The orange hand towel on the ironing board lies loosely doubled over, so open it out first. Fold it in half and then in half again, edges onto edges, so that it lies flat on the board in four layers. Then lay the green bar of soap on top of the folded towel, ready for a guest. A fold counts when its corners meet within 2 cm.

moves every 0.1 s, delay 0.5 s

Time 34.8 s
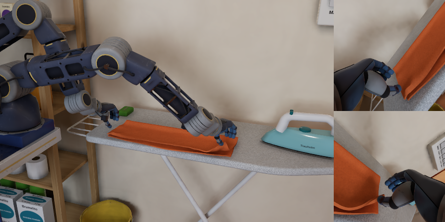C521 R553631521529590532561457567030t513518604i518561605m503561605r489561603e462552486 L447631559517593533456537418030t513482604i518440605m503439605r489439603e390527534

hold
hold
R501505500 L495493501
R504513500 L491485503499500500500
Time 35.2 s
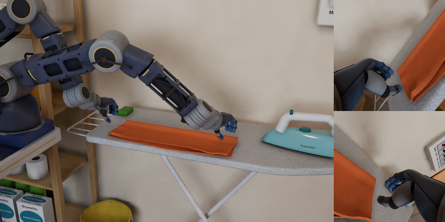C521 R553627521529590532561457567030t513518604i518561605m503561605r489561603e461547486 L447627559517593533456537418030t513482604i518440605m503439605r489439603e387522534

R506521499 L486475506498501501500
R506525499 L482466509497501502500
R504522500 L479461511496501502500
R501516500 L477460512496501502500
R499509499 L476459511496501502500
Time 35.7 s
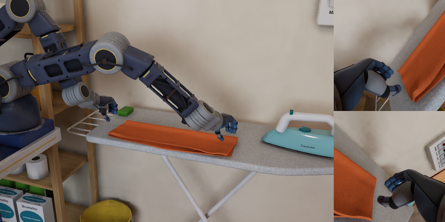C521 R553628521529590532561457567030t513518604i518561605m503561605r489561603e461548486 L446625559517593533456537418030t513482604i518440605m503439605r489439603e386521534

R499504499 L476460511497501502500
R500501501 L475461512497501502500
R500500503 L474462513497500502500
R501499505 L472463513
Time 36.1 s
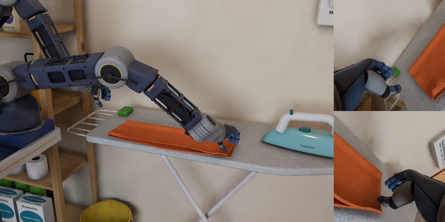C521 R556638521528590532561457567030t513518604i518561605m503561605r489561603e464559487 L439612563516595529454533418030t513482604i518440605m503439605r489439603e374508537

R502499507 L471464513499500501500
R501499505 L470465514498500501500
R500498503 L470465514498500501500
L470465514499500501500
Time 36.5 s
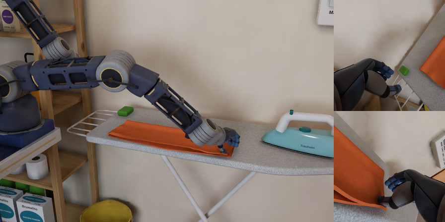C521 R557641521529590532561457567030t513518604i518561605m503561605r489561603e464562487 L427593569513597523451526417030t513482604i518440605m503439605r489439603e355495538

L470466514499500501500
R499493500t501500501 L470466514499500501500
R499487500 L470465514499500502500
R499482500497502502500 L470465514498500502500
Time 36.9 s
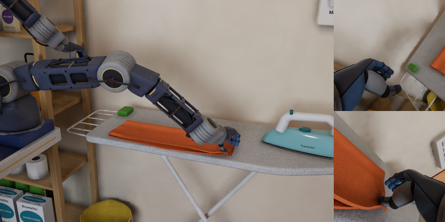C521 R557641523529591531561458567030t512518604i518561605m503561605r489561603e465562488 L414577575512597520451523416030t513482604i518440605m503439605r489439603e334487535

R498481501495504505500 L470466513
R498481504493505507500t500500499 L473469512499500501500
R498485503493506508500 L477474510
R498488502494505506500 L483481507
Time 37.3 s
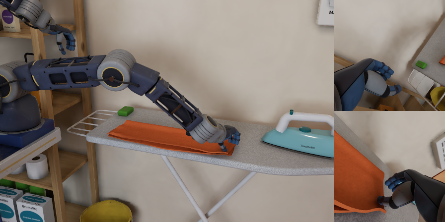C521 R557639524529590532561457567030t513518605i518561605m503561605r489561603e465562489 L401562581511598518450521416030t513482604i518440605m503439605r489439603e315485529

R498492501496503504500 L489488504
R499495500 L495495501
L498498500
L499499499499500500500
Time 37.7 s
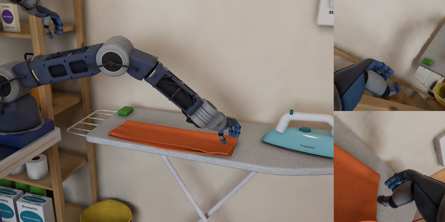C521 R557632525523595522568468566030t513518605i518561605m503561605r489561603e464552493 L389548587509598516450518415030t513482604i518440605m503439605r489439603e300486525

hold
R499499500
hold
hold
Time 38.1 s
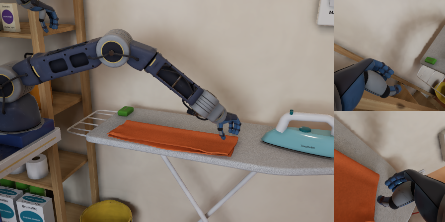C521 R556630525518597517572475565030t513518604i518561605m503561605r489561603e463547499 L386544589509598516450518415030t513482604i518440605m503439605r489439603e295487524

hold
R499499499
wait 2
R499498501498503503500t499496500i500504500m500504500r500504499
R499498502496505505500
R499497504495507507500m500503500r500504500 L499499499
R499496504494510509500
R500495505493511510500
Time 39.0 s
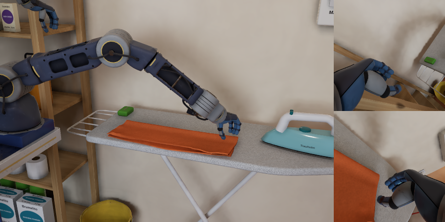C521 R556630526519597517572475565030t513518604i518561605m503561605r489561603e463547499 L386544589509598515450517415030t513482604i518440605m503439605r489439603e295487524

R500496504494512510500
R499498504495513508500
R499498504496514507500
R499498504497515506500
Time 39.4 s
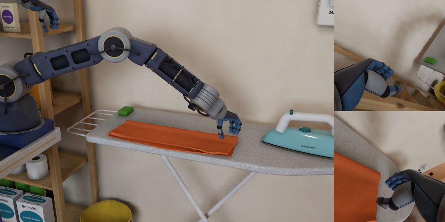C521 R556629527511599510579486559038t512514604i518564605m503565605r489565602e463546505 L386544589509598515450517415030t513482604i518440605m503439605r489439603e295487524

R500498504498516504500
R499499504499516503500
R499500503499516502500
R499500503499517501500
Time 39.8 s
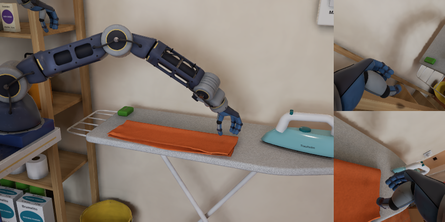C521 R556629528499600501589500546038t512514604i518565605m503565605r489565602e462546519 L386544589509598515450517415030t513482604i518440605m503439605r489439603e295487524

R499500503499517499500
R499501503500516498500
R499502502500516497500
R499502502499515495500
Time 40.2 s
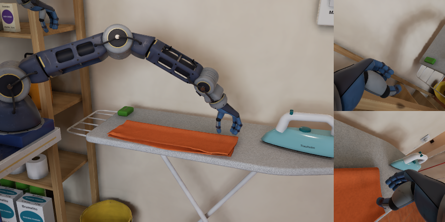C521 R556628531491600499597509521038t512514604i518565605m503565605r489565602e461548529 L386544589509598515450517415030t513482604i518440605m503439605r489439603e295487524

R499502503498515493500
R499502502498514493500
R499503502499513493500
R499501501499510494500
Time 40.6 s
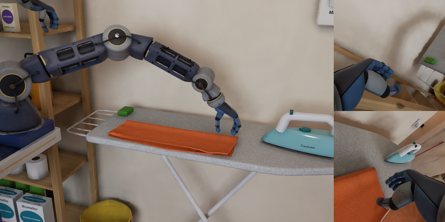C521 R556629532493600500600507495038t512514604i518565605m503565605r489565602e458550538 L386544589509598515450517415030t513482604i518440605m503439605r489439603e295487524

R499501501499506496500
hold
hold
hold
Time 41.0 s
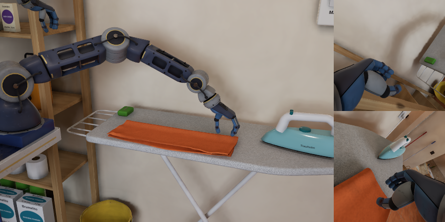C521 R556631533502600499596498473038t512514604i518565605m503565605r489565602e455554548 L386544589509598515450517415030t513482604i518440605m503439605r489439603e295487524

R499508499
R499517500
R499521500
R499519499
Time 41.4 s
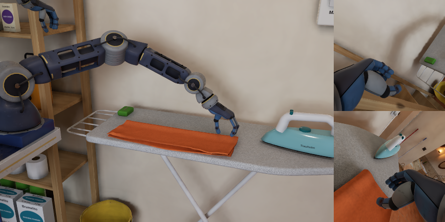C521 R556631534507600498594493466038t512514604i518565605m503565605r489565602e453557554 L386544589509598515450517415030t513482604i518440605m503439605r489439603e295487524

R499514499
R499508499
R499504499
hold
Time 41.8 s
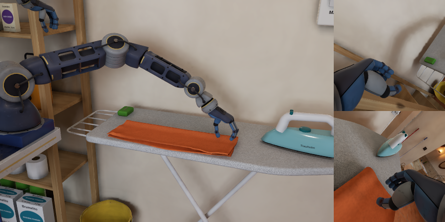C521 R556635534507600498594493466038t512514604i518565605m503565605r489565602e453560554 L386544589509598515450517415030t513482604i518440605m503439605r489439603e295487524

hold
hold
R500499500
R500501500
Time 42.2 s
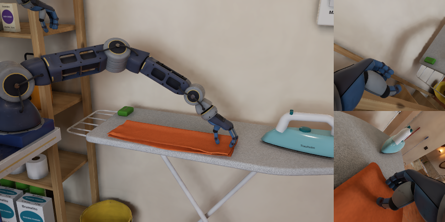C521 R556642534507600498594493466038t512514604i518565605m503565605r489565602e454564553 L386544589509598515450517415030t513482604i518440605m503439605r489439603e295487524

R499503499
R499503499t501500500
R499503499t501507500i500496500m500498500r500494500
R499503499t502519496i499489498m500495499
Rt503531491i499483496m500491498
Rt503529491i499485496m500491498r500496500
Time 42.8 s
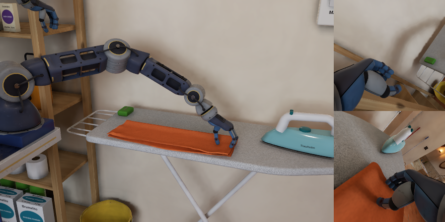C521 R556643534507600498594493466038t512514604i518565605m503565605r489565602e454565553 L386544589509598515450517415030t513482604i518440605m503439605r489439603e295487524

R500502499i500489497m500492498r500495500
Rt500504500i500494499m500495500r500494500
R499502499t499499502i500496500r500494500
Rt499496502i500497500m500498501r500495500
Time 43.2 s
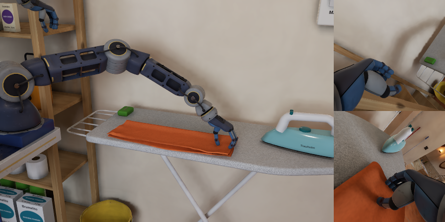C521 R556644534507600498594493466032t512517604i518561605m503563605r489561602e455565553 L386544589509598515450517415030t513482604i518440605m503439605r489439603e295487524

Rt499496502i500498500r500496500
R498504499t499495502i500499500r500496499
Rr500498499
R498503500t498493502i501503501m500501501r500502500
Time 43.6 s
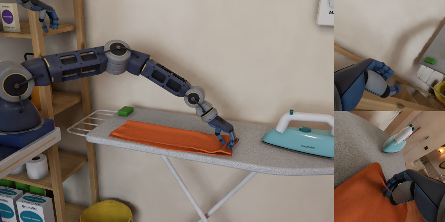C521 R556644534507600498594493466004t515537600i517552604m503555603r489556602e455566553 L386544589509598515450517415030t513482604i518440605m503439605r489439603e295487524

Rt498490502i501505501m500503501r500506500
R498504500t498489502i501506501m500504501r500507500
Rt499489502i500506501r500506500
R498504499t499488502i500506501m501504501r500503500
R498503499t499490502i500502501m501501501r500499500
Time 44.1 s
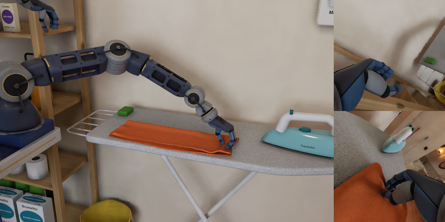C521 R557644534508600498594492466007t514533602i517551604m503554604r489550602e455566553 L386544589509598515450517415030t513482604i518440605m503439605r489439603e295487524

Rt500499501i500499500r500494500
Rt500508499i500494499m500497500
Rt501515495i500491497m500495498
Rt503526489i499484495m500492497r500498500
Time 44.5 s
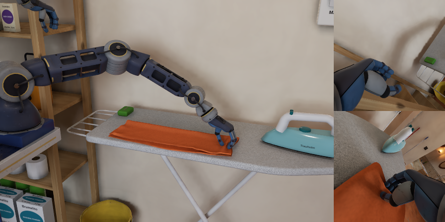C521 R557644534508600498594492466015t513528603i518555605m503556605r489557602e455566553 L386544589509598515450517415030t513482604i518440605m503439605r489439603e295487524

Rt504527485i499483493m500490496r500498500
Rt504527483i499481492m500490496r500498500
Rt504527482i499480491m500489496r500497500
R498503499t505527482
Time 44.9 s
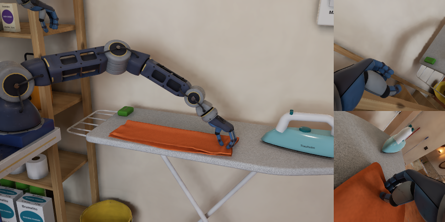C521 R556644534507600498594492466013t513529603i518554605m504555605r489553602e455566553 L386544589509598515450517415030t513482604i518440605m503439605r489439603e295487524

Rt504528481i499479490m501489496r500497500
Rt503528481
R498504500i497478490m500490496r500498500
Rt505528481
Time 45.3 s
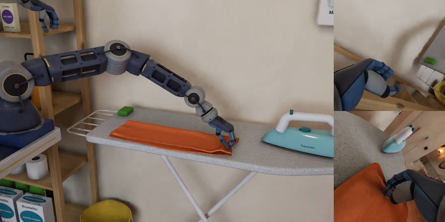C521 R557644534508600498594492466001t513538601i517551604m503552604r489551602e455566553 L386544589509598515450517415030t513482604i518440605m503439605r489439603e295487524

R498503498i500477490
Rt505529480r500498500
Ri500476489m502490496
Rt505530480
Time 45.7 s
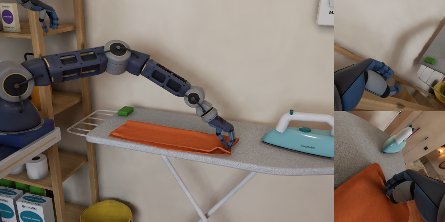C521 R557644534508600498594492466000t514539601i517551604m504549603r489547602e455566553 L386544589509598515450517415030t513482604i518440605m503439605r489439603e295487524

hold
Rr500499500
Rt505531479i499476488m501489495r500499500
hold
R497500499
R495494501r500499500
R492485502i498475488
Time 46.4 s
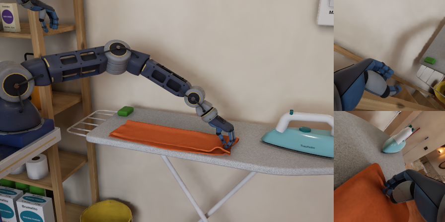C521 R557644534508600498594492466000t514538601i517550605m504548604r489545602e455566553 L386544589509598515450517415030t513482604i518440605m503439605r489439603e295487524

R490474502t504531478
R491474502
R493482502r500499500
R496489500m499488494
Ri498475487
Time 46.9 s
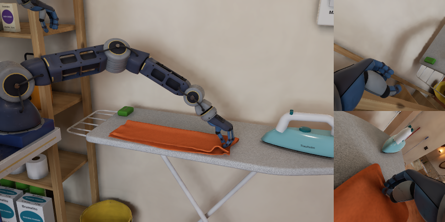C521 R556643534507600498594493466000t515539602i518551605m505548604r489545602e454564553 L386544589509598515450517415030t513482604i518440605m503439605r489439603e295487524

hold
Rt505532477i498474487
hold
hold
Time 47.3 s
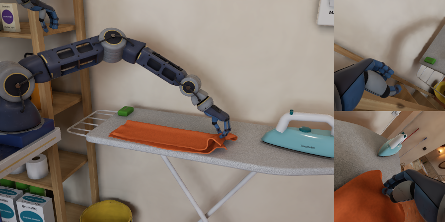C521 R552634535507600498594493466000t515538602i518550605m505548604r489544603e451555556 L386544589509598515450517415030t513482604i518440605m503439605r489439603e295487524

Rr500499500
hold
Rt505533477
R500499500
hold
R499499499m502489495
hold
R498496499501500500500
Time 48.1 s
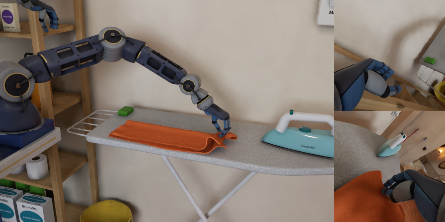C521 R552633535507600498594493466000t514538602i518550605m502546604r489543603e451555556 L386544589509598515450517415030t513482604i518440605m503439605r489439603e295487524

R494489501503499500500
R488479503507498499500
R481468505510497499500
R476462507512497499500
R472462509512497499500
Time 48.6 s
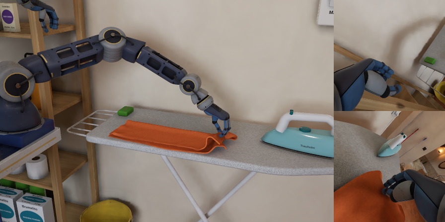C521 R552633535507600498594493466000t514538602i518550606m502546604r489542603e451555556 L386544589509598515450517415030t513482604i518440605m503439605r489439603e295487524

R469466509511497499500
R465472510510497498500
R463478510509497497500
R463483510507498497500
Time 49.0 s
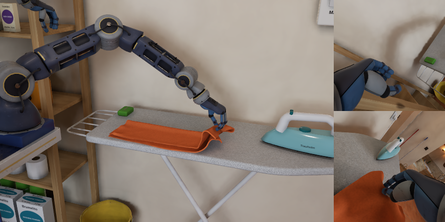C521 R548627537508600505594494467000t514538602i518550606m502546604r489542603e448540551 L386544589509598515450517415030t513482604i518440605m503439605r489439603e295487524

R463486510505498497500
R461489512504498497500i498473486
R457490513505498497500
R454494514504498496500
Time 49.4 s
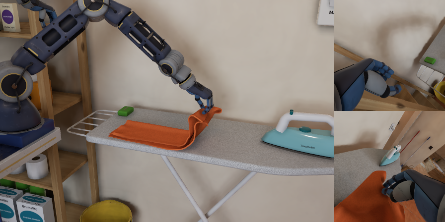C521 R534610542510597524596498471000t514538602i518550606m502545604r489542603e440516535 L386544589509599515450517415030t513482604i518440605m503439605r489439603e295487524

R454498513502499496500
R455503514500500498500
R455508514498501499500
R456514513496502499500
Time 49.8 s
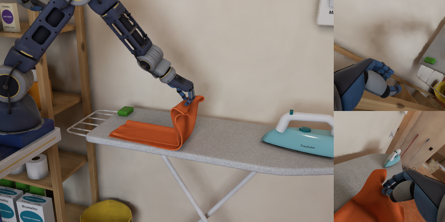C521 R517604547514594532596494474000t514538602i518550606m502545604r489542603e432504515 L386544589509599515450517415030t513482604i518440605m503439605r489439603e295487524

R458518513495502499500
R461522513493502500500
R463526513492503500500e513513527
R466529512492504500500e518519529
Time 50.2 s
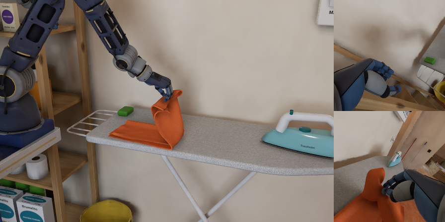C521 R497603553519592535596490475000t514538602i518550606m502545604r489542603e425499511 L386544589509598515450517415030t513482604i518440605m503439605r489439603e295487524

R470531510491504500500e519523533
R477526509492503501500e515521531
R484517506495502501500
R492509502
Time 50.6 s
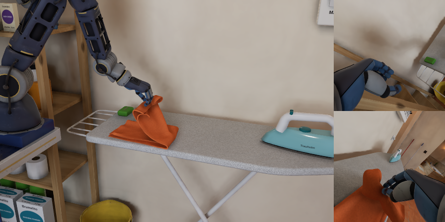C521 R479611559521594527595486473000t514538602i518550606m502545604r489542603e424499520 L386544589509598515450517415030t513482604i518440605m503439605r489439603e295487524

R497503500499500500500
hold
hold
hold
